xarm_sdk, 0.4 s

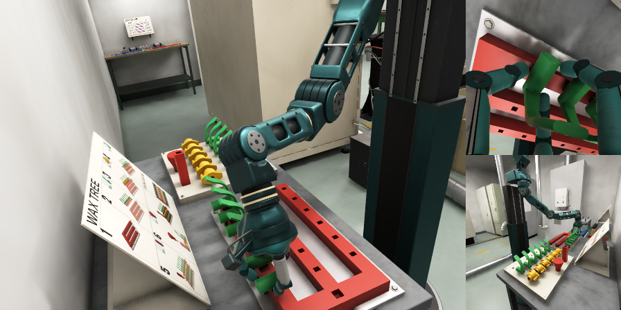R 534 305 914, -2 -5 -100, 0 -100 5, 46, tips 0 -29 154, 28 16 154, -28 16 155. Base. Camera 688 685 1369, -26 -86 -44, -93 34 -13
arm.set_servo_cartesian([534.3, 304.9, 913.6, 177.0, 0.9, -0.3])
arm.set_gripper_position(263)
arm.move_thumb(0.0, -29.4, 153.8)
arm.move_index(28.0, 16.2, 154.0)
arm.move_middle(-27.6, 15.9, 154.6)
base.move(0.0, 0.0, 0.0)

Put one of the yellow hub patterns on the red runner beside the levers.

arm.set_servo_cartesian([534.7, 304.4, 922.7, 177.0, 0.8, -0.3])
arm.set_gripper_position(320)
arm.move_thumb(0.0, -37.7, 152.7)
arm.move_index(32.7, 18.4, 153.0)
arm.move_middle(-32.6, 19.1, 152.7)
